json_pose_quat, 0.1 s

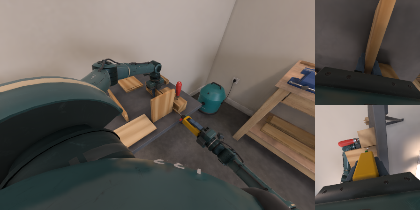R 461 157 44, 19 98 1, 1 1 -100, 42. L 523 481 28, 0 1 -100, 98 -18 0, 15. Base. Head 43 46. Camera 86 52 546, 51 48 -72, 68 -73 0
{"right": {"position": [0.461, 0.157, 0.044], "rotation": [0.707, -0.700, 0.064, -0.073], "gripper": 0.042}, "left": {"position": [0.523, 0.481, 0.028], "rotation": [0.002, -0.768, -0.640, -0.003], "gripper": 0.015}, "base": [0.000, 0.000, 0.000], "head": [0.750, 0.800]}

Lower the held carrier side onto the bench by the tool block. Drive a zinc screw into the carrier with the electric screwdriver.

{"right": {"position": [0.457, 0.171, 0.050], "rotation": [0.703, -0.705, 0.066, -0.064], "gripper": 0.032}, "left": {"position": [0.520, 0.475, 0.013], "rotation": [0.003, -0.771, -0.637, 0.001], "gripper": 0.000}}
